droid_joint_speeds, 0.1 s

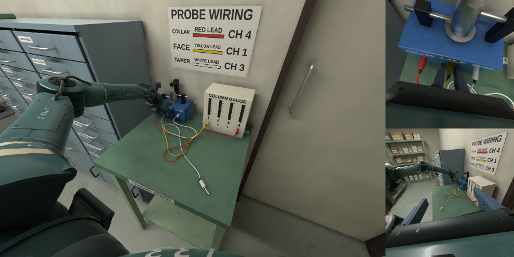R joints 40 31 3 108 -69 85 -40, 439 -159 1172, 12 98 -12, 98 -10 14, 110. L joints 92 58 -116 60 -82 34 8, 633 521 881, 58 6 -81, 11 -99 0, 20. Torso joints 373. Base. Head 30 38. Camera 104 44 1313, 68 40 -62, 51 -86 0

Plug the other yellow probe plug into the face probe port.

[0.00, 0.00, 0.01, 0.01, 0.00, 0.00, 0.00, 0.00, 0.01, 0.01, -0.01, 0.04, -0.03, -0.01, 0.04, 0.76, 0.000, 0.000, 0.000, 0.00, 0.00, 0.00]
